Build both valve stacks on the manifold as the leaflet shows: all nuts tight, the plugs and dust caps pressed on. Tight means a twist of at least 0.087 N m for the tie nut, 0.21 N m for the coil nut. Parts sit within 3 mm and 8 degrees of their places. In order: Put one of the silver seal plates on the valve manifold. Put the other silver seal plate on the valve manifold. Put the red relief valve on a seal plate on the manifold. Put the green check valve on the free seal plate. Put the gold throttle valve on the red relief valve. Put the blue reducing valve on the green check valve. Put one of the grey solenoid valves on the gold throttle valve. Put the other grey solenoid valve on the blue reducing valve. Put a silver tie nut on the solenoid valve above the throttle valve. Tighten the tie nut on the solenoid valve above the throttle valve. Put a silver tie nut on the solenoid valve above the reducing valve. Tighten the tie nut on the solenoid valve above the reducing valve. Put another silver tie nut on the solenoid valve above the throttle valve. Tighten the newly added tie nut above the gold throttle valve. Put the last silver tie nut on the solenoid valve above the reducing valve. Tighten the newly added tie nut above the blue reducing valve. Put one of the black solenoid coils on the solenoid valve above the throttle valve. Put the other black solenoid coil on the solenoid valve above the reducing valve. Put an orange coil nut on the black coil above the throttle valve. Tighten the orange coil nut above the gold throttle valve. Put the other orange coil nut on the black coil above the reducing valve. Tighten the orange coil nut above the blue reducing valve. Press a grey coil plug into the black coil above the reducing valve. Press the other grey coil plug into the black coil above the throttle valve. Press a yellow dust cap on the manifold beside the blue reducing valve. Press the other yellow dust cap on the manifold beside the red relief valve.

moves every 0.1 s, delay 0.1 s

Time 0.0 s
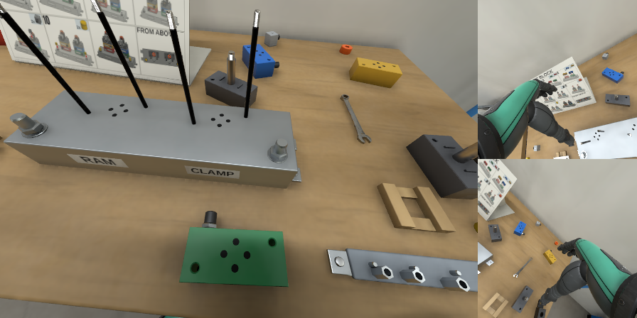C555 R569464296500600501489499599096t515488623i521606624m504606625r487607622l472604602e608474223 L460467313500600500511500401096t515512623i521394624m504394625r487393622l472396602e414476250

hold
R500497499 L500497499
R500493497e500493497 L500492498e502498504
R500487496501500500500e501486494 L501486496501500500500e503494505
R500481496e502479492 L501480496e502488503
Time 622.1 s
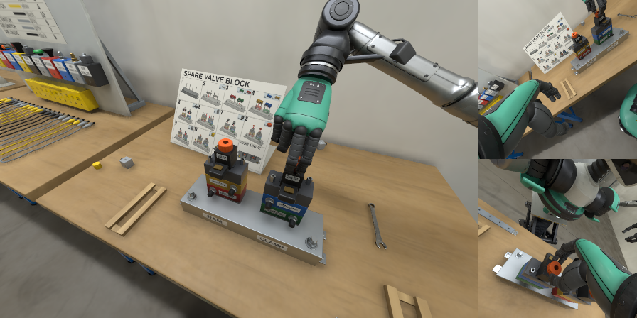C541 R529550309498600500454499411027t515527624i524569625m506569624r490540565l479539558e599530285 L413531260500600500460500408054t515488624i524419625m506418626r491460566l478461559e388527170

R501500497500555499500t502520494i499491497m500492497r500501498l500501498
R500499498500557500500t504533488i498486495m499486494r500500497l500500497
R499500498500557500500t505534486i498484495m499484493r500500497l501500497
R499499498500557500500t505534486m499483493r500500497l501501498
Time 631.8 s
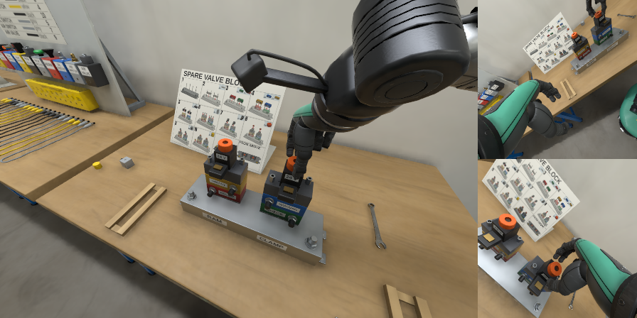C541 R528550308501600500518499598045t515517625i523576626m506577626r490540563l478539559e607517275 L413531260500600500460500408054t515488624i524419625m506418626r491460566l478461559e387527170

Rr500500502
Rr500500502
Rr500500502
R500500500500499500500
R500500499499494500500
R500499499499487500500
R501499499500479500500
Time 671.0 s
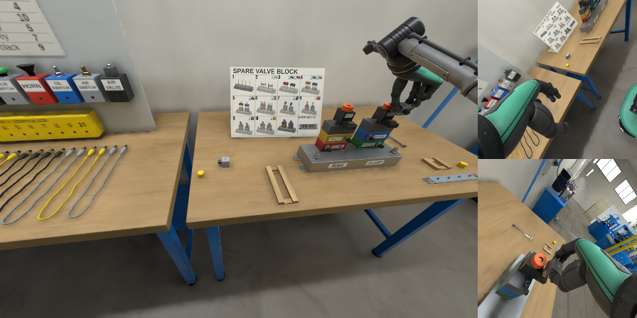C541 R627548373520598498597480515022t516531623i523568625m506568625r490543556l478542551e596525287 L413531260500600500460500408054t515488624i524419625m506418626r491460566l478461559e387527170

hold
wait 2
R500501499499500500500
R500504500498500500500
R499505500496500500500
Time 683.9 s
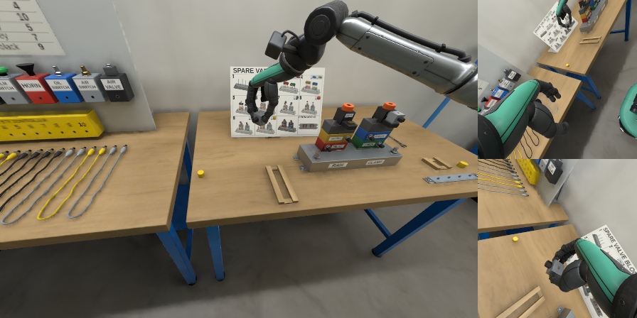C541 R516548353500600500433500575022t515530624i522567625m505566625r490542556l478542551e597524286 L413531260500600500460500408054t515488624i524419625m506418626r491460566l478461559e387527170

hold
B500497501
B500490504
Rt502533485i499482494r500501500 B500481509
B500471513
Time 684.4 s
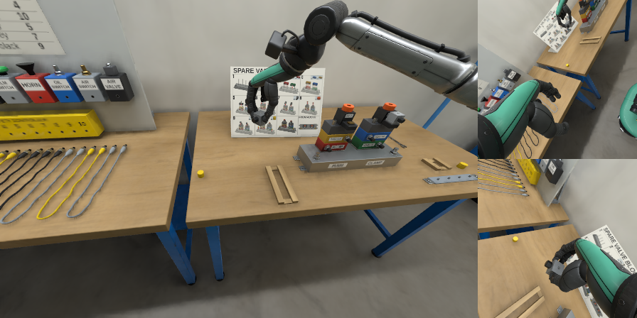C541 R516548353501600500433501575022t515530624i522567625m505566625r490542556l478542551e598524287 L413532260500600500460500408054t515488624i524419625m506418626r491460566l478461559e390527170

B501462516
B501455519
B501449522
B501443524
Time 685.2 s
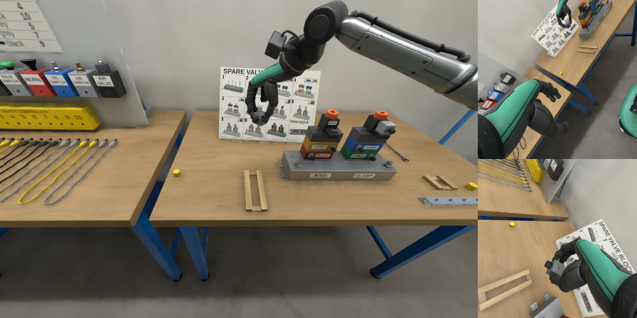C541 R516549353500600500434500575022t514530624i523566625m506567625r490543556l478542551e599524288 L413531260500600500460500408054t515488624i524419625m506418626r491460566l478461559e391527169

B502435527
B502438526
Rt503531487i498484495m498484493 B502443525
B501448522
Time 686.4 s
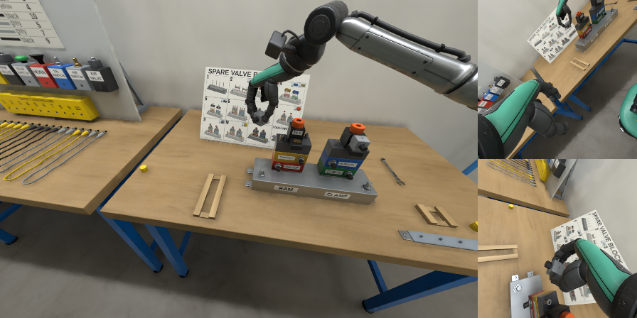C541 R516549353500600500434500575022t514530624i523566625m506567625r490543556l478542551e596524286 L413531260500600500460500408054t515488624i524419625m506418626r491460566l478461559e387527170

hold
hold
R501487499
R504476497500498500500
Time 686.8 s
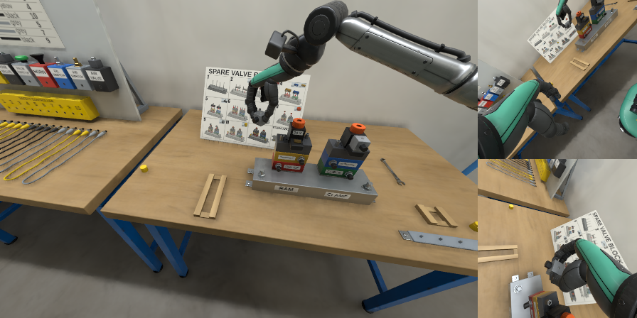C541 R516548353500600499434501575022t514530624i523566625m506567625r490543556l478542551e596524286 L413531260500600500460500408054t515488624i524419625m506418626r491460566l478461559e387527170

R518474490500487500500
R535482483500475500500
R548491477500465501500
R551498475499462501500
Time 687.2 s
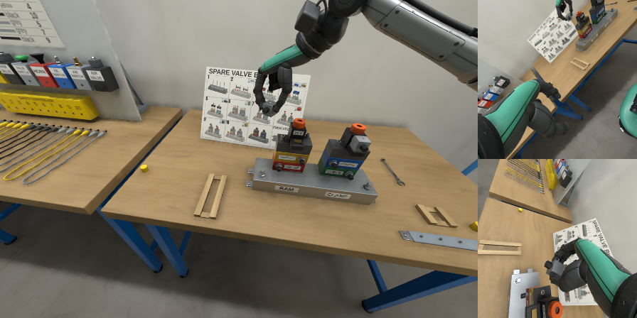C541 R525539348501600500418500557022t514530624i523566625m506567625r490543556l478542551e603525281 L413531260500600500460500408054t515488624i524419625m506418626r491460566l478461559e388527170

R543507478499466500500t504530488
R531514483499474500500e513508488
R517518490499486500500
R507517496499495500500
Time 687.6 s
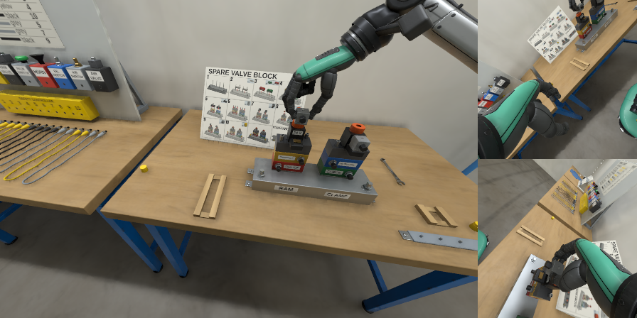C541 R541543339500600501401500517022t514530624i523566625m506567625r490543556l478542551e609529276 L413531260500600500460500408054t515488624i524419625m506418626r491460566l478461559e387527170

R501511500
hold
hold
R500500499
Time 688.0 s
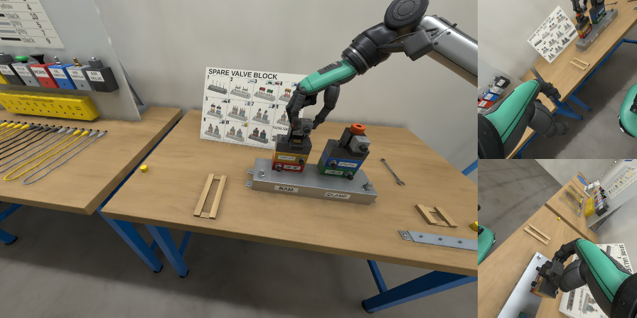C541 R542547339500600500401500515022t514530624i523566625m506567625r490543556l478542551e610530275 L413531260500600500460500408054t515488624i524419625m506418626r491460566l478461559e387527170

hold
R500502500
R499504500501500500500
R499505500
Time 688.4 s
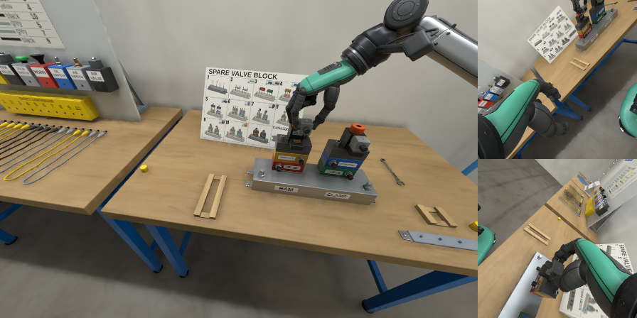C541 R542547339500600500401500516022t514530624i523566625m506567625r490543556l478542551e610531275 L413531260500600500460500408054t515488624i524419625m506418626r491460566l478461559e387527170

R499504499501500501500
R499504499
R499505500501500501500
R499505500
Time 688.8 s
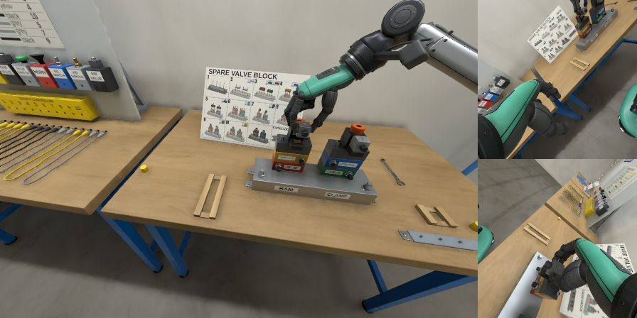C541 R541549339499600501401499515022t514530624i523566625m506567625r490543556l478542551e611532275 L413531260500600500460500408054t515488624i524419625m506418626r491460566l478461559e387527170

R499505500501500501500
R499505500
R499505499501500501500
R500505499
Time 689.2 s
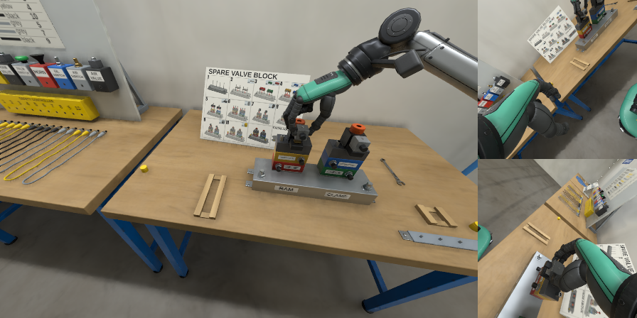C541 R541552339498600502401498515022t514530624i523566625m506567625r490543556l478542551e611533274 L413531260500600500460500408054t515488624i524419625m506418626r491460566l478461559e387527170

R500504500
R500504500
R500504500
R500504500t505531487
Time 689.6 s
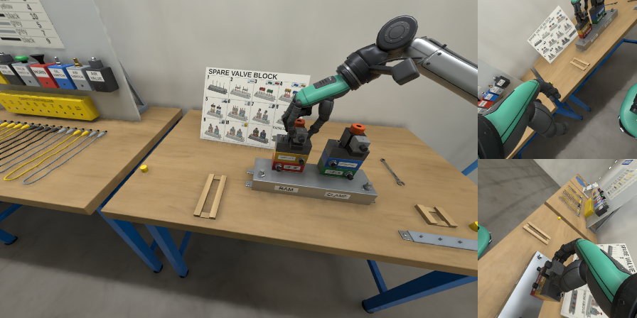C541 R541554339498600503401497515022t514530624i523566625m506567625r490543556l478542551e612534273 L413531260500600500460500408054t515488624i524419625m506418626r491460566l478461559e387527170

R500503500
R500503499
R500504500
R501505500
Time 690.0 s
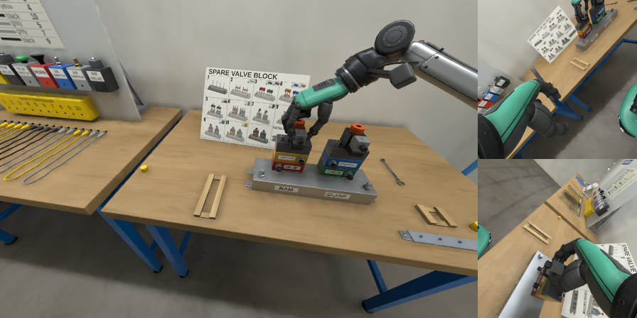C541 R541555339498600503401497516022t515530624i523566625m506566625r490543556l478542551e612534273 L413531260500600500460500408054t515488624i524419625m506418626r491460566l478461559e387527170

R501506500
R501508500t503532486i498482494m500484493
R501509501
R501510501t503534485
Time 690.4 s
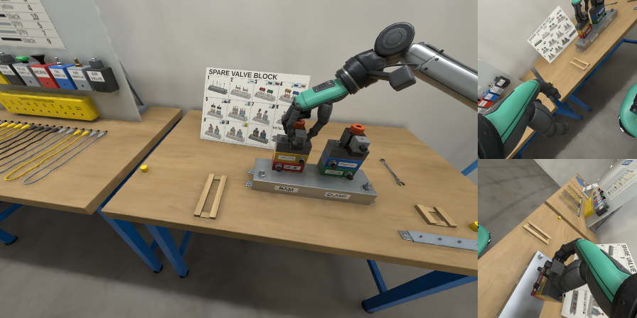C541 R541555339497600504401497516022t515530624i523566625m506566624r490543556l478542551e613534273 L413531260500600500460500408054t515488624i524419625m506418626r491460566l478461559e388527170

R501511501
R500501502500500500500
R500498500
hold
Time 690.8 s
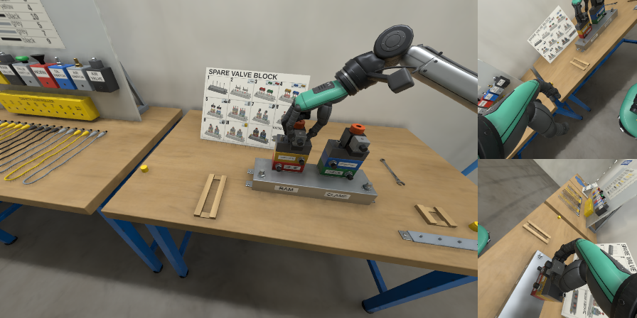C541 R541555340497600504401497516022t514530624i524566625m507567625r490543556l478542551e612534273 L413531260500600500460500408054t515488624i524419625m506418626r491460566l478461559e387527170

hold
hold
hold
R500499499499499499500
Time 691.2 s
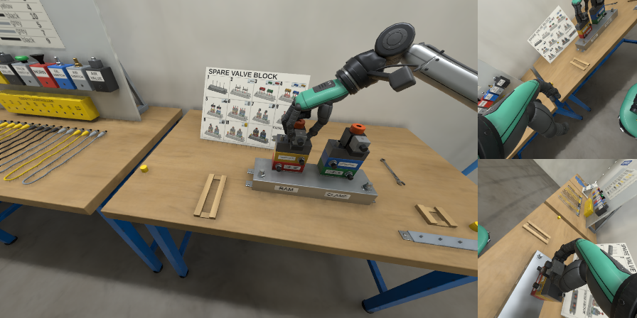C541 R541555339497600504401496516022t514530624i524566625m507567625r490543556l478542551e612534273 L413531260500600500460500408054t515488624i524419625m506418626r491460566l478461559e387527170

R500498499
hold
Rt506533485i498481493m499482492
hold
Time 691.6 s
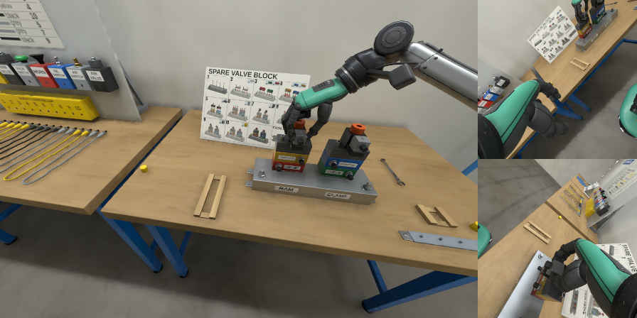C541 R541555339498600503401497515022t514530624i524566625m507567624r490543556l478542551e612534273 L413531260500600500460500408054t515488624i524419625m506418626r491460566l478461559e387527170

hold
hold
R500501499
R500503499
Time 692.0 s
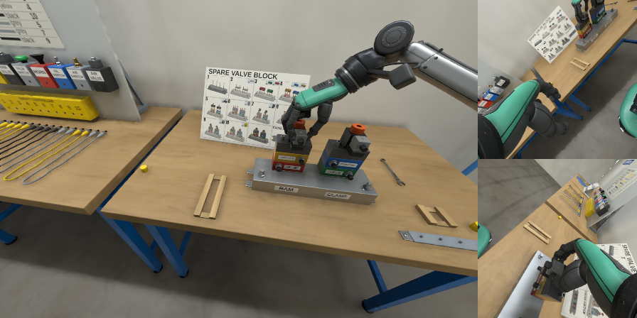C541 R541555339498600503401497515022t515530624i525566625m507567624r490543556l478542551e612534273 L413531260500600500460500408054t515488624i524419625m506418626r491460566l478461559e387527170

R500504499
R500504499
R500504499
R500504499
hold
R501504500
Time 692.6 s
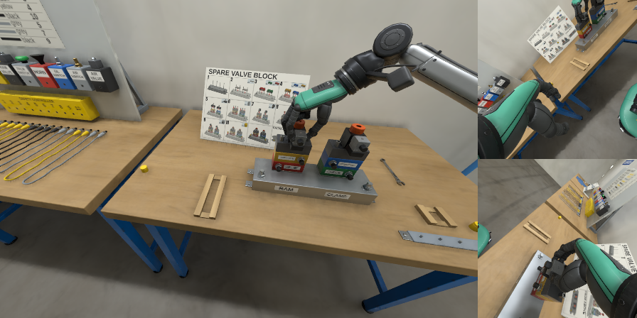C541 R541556340498600504401497515022t515530624i524566625m507567624r490543556l478542551e612534273 L413531260500600500460500408054t515488624i524419625m506418626r491460566l478461559e387527170

Rt506534485m498483494
hold
R500505500
R501504500
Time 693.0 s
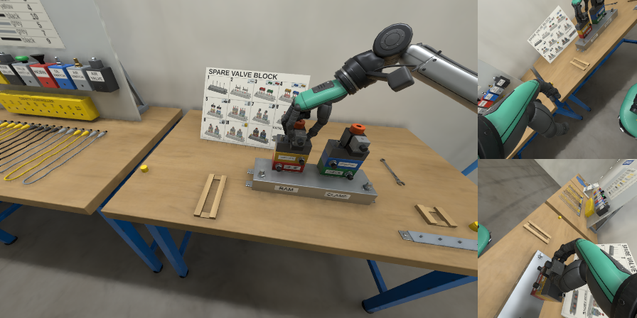C541 R541556340498600504401497515022t515530624i524566625m506567625r490543556l478542551e612534273 L413531260500600500460500408054t515488624i524419625m506418626r491460566l478461559e387527170

R501503499
hold
R501502499
R500501499
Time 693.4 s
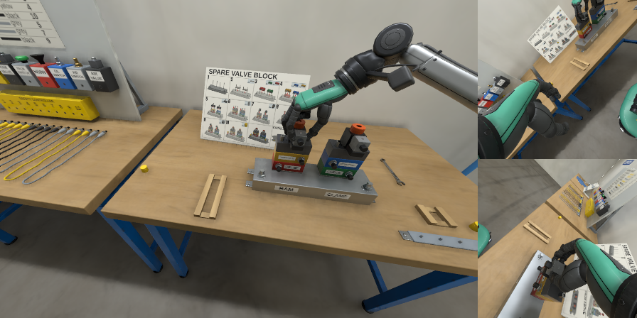C541 R541555340498600504401497515022t515530624i524566625m506567625r490543556l478542551e612534273 L413531260500600500460500408054t515488624i524419625m506418626r491460566l478461559e387527170

hold
R499501500
R500500500
R500501500
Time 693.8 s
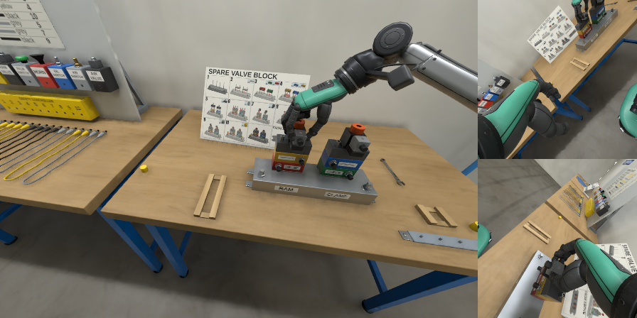C541 R541555340498600503401497515022t515530624i524566625m506567625r490543556l478542551e612534273 L413531260500600500460500408054t515488624i524419625m506418626r491460566l478461559e387527170

R500503500
Rt506533486i497482494m500484493
R500503500
hold
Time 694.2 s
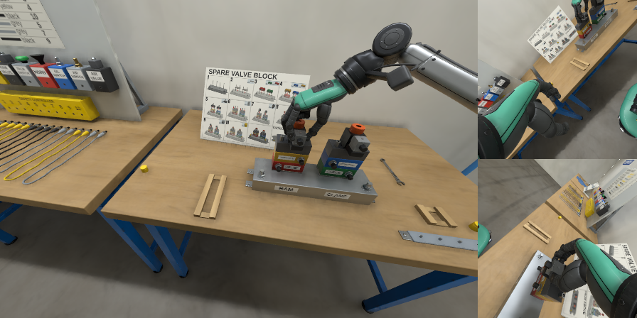C541 R541555340498600503401497515022t515530624i524566625m506566625r490543556l478542551e612534274 L413531260500600500460500408054t515488624i524419625m506418626r491460566l478461559e387527170

R501502500
R502502500
hold
R502501498
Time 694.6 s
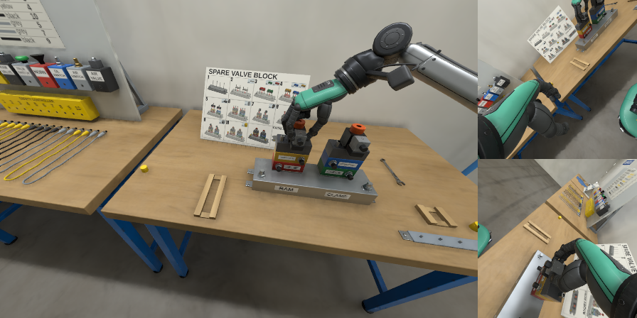C541 R541555340498600503401497515022t516530624i524566625m507566625r490543556l478542551e612534273 L413531260500600500460500408054t515488624i524419625m506418626r491460566l478461559e387527170

hold
R502501498
R502500498
R501500498
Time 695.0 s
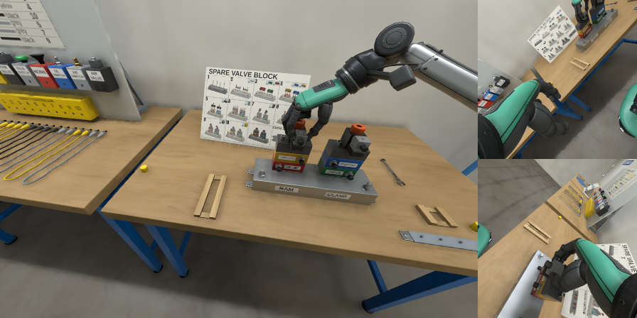C541 R541555339498600503401497515022t515530624i524566625m507567625r490543556l478542551e612534273 L413531260500600500460500408054t515488624i524419625m506418626r491460566l478461559e388527170

R500502499
R500503499
R500504499
hold
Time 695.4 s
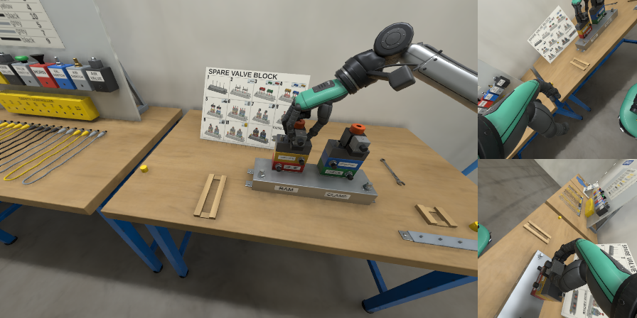C541 R541555340498600504401497515022t515530624i524566625m507567625r490543556l478542551e612535273 L413531260500600500460500408054t515488624i524419625m506418626r491460566l478461559e387527170

hold
R500503497
R499502499
R499503500
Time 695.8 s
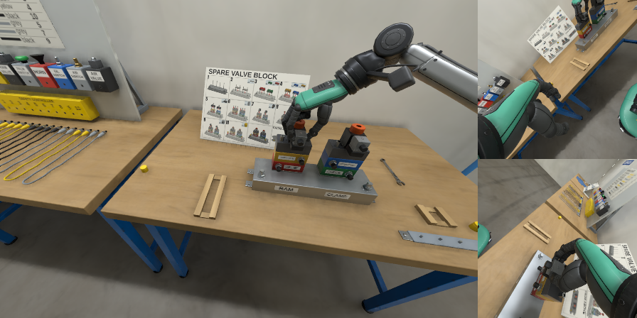C541 R541555339498600504401497515022t515530624i524566625m506566625r490543556l478542551e612535273 L413531260500600500460500408054t515488624i524419625m506418626r491460566l478461559e387527170

R500503500
R500504500
hold
R500504499
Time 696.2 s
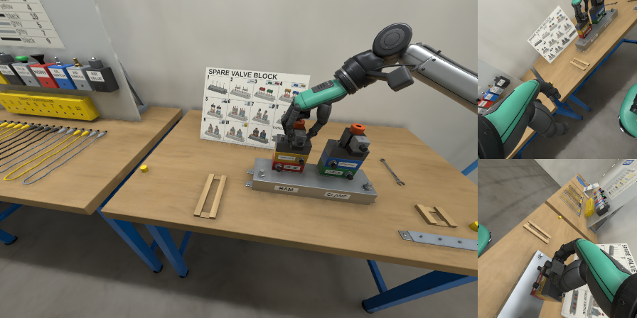C541 R541556340498600504401497515022t516530624i524566625m506566625r490543556l478542551e612535274 L413531260500600500460500408054t515488624i524419625m506418626r491460566l478461559e387527170

R499503498
R498503499
R498502498 L500500500
R498501499
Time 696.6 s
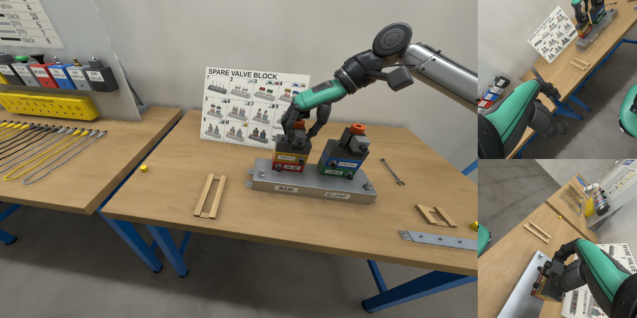C541 R540555340498600504401497515022t516529624i524566625m506566625r490543556l478542551e612535273 L413531260500600500460500408054t515488624i524419625m506418626r491460566l478461559e387527170

R499501500
R500502500
R500503500
R500504500t504533486m499485494
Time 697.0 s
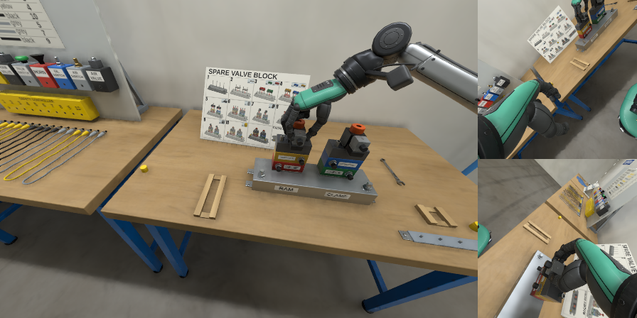C541 R541555340498600503401497515022t516529624i524566625m506566625r490543556l478542551e612535274 L413531260500600500460500408054t515488624i524419625m506418626r491460566l478461559e387527170

hold
R499503500
R499502501
R500503501
R500502501
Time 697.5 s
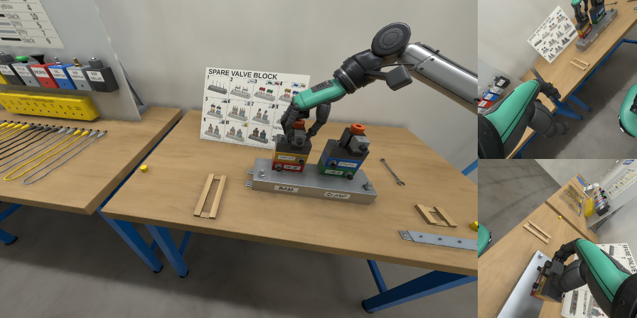C541 R540555340498600503401497515022t516530624i524566625m506566625r490543556l478542551e611535274 L413531260500600500460500408054t515488624i524419625m506418626r491460566l478461559e387527170

R501501501
hold
R501500502
R502500501
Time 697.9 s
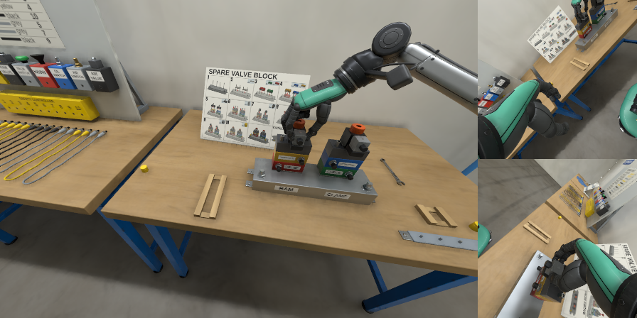C541 R541555340498600503401497515022t516530624i524566625m506566625r490543556l478542551e611535274 L413531260500600500460500408054t515488624i524419625m506418626r491460566l478461559e387527170

R502502501
R502503501
R502504501t503532487
hold
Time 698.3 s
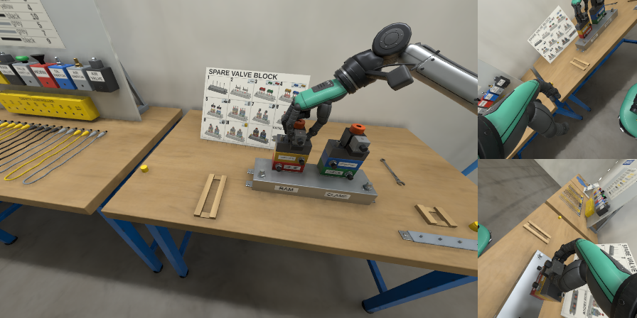C541 R541556340498600503401497515022t516530624i524566625m506567625r490543556l478542551e612535274 L413531260500600500460500408054t515488624i524419625m506418626r491460566l478461559e388527170

hold
R503502501
R504502500
hold
R504501500
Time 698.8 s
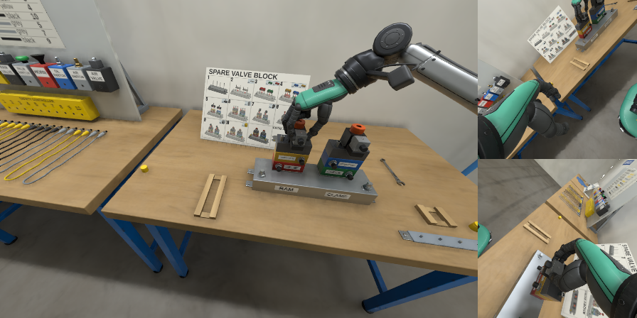C541 R542555340498600503401497515022t515530624i524566625m506567625r490543556l478542551e612535274 L413531260500600500460500408054t515488624i524419625m506418626r491460566l478461559e388527170

R502501500
R501502500
R501503500
R501504500t504531487i497483494
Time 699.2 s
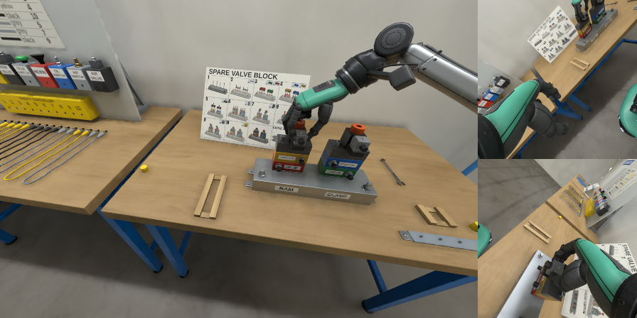C541 R541555340498600503401497515022t515530624i524566625m506567625r490543556l478542551e612535273 L413531260500600500460500408054t515488624i524419625m506418626r491460566l478461559e388527170

hold
Rt505530487
R502502498t505532486i498482493
Rt505533486m500483493
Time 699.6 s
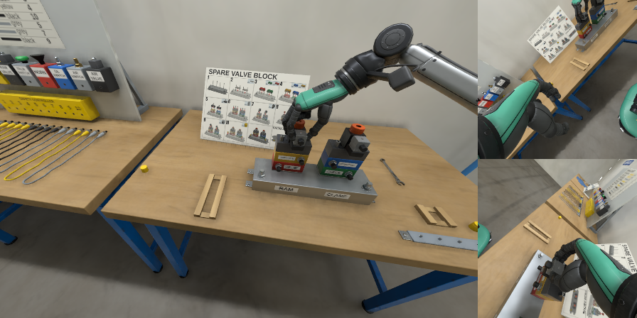C541 R541555340498600503401497515022t514530624i522566625m506567625r490543556l478542551e612535273 L413531260500600500460500408054t515488624i524419625m506418626r491460566l478461559e388527170

Rt506533485i498481493
R501501499
hold
R500502499
R500503499
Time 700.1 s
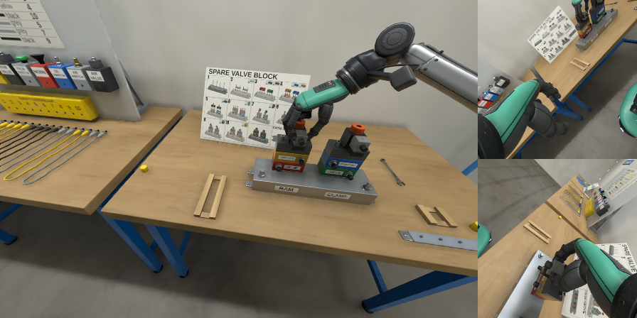C541 R541555339498600503401497515022t514530624i522566625m507567625r490543556l478542551e612535273 L413531260500600500460500408054t515488624i524419625m506418626r491460566l478461559e387527170

R500504499
hold
R500503498
R499502498
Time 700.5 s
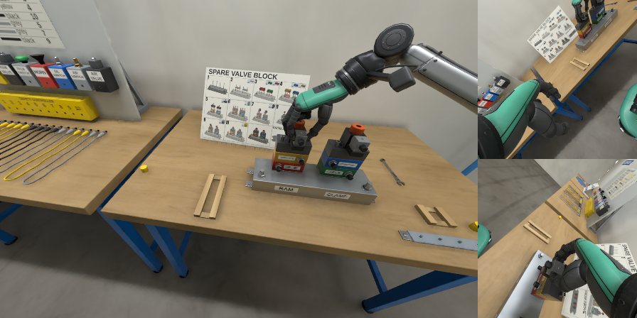C541 R541556340498600504401497515022t514530624i522566625m507567625r490543556l478542551e612535273 L413531260500600500460500408054t515488624i524419625m506418626r491460566l478461559e387527170

R499502499
R499503500
hold
R500504500
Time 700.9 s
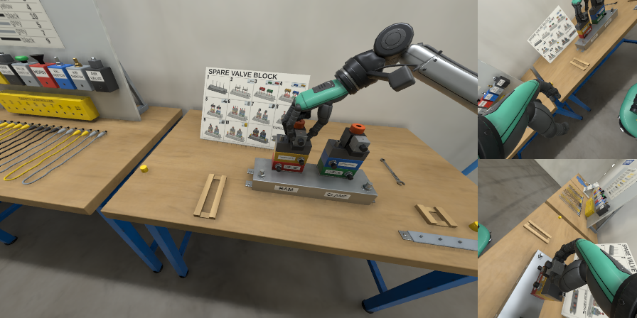C541 R541556340498600504401497515022t514530624i522566625m507567625r490543556l478542551e612535273 L413531260500600500460500408054t515488624i524419625m506418626r491460566l478461559e387527170

R500504499
R498502498
R499502499
R500502500
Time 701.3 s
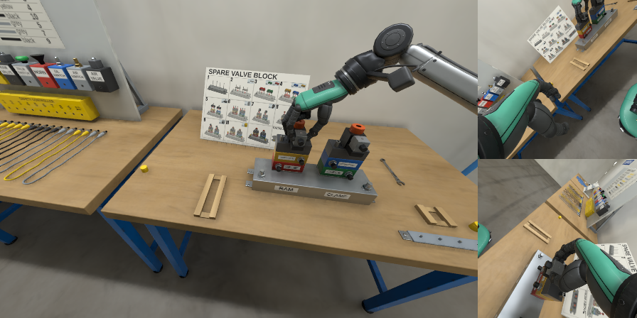C541 R541556340498600504401497515022t514530624i522566625m507567625r490543556l478542551e612535273 L413531260500600500460500408054t515488624i524419625m506418626r491460566l478461559e387527170

R500503500
hold
R500504500
R499503500
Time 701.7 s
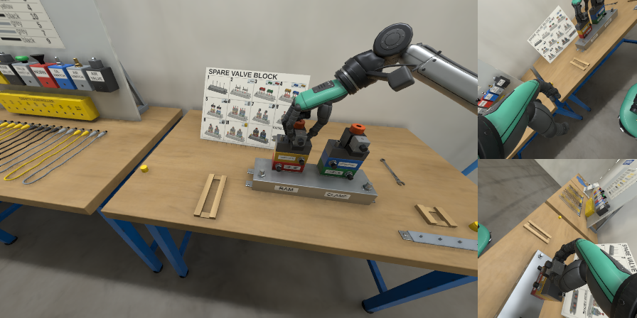C541 R541556340498600504401497515022t515530624i522566625m507567625r490543556l478542551e612535274 L413531260500600500460500408054t515488624i524419625m506418626r491460566l478461559e387527170

R498502499
R499502499
R500503500
hold
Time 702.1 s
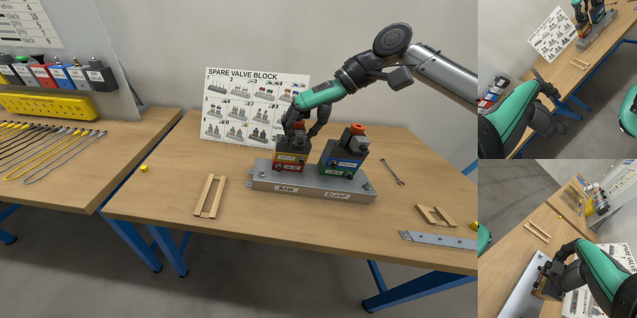C541 R541556340498600503401497515022t515530624i522566625m507567625r490543556l478542551e612535273 L413531260500600500460500408054t515488624i524419625m506418626r491460566l478461559e387527170

hold
hold
R499503499
R497502499
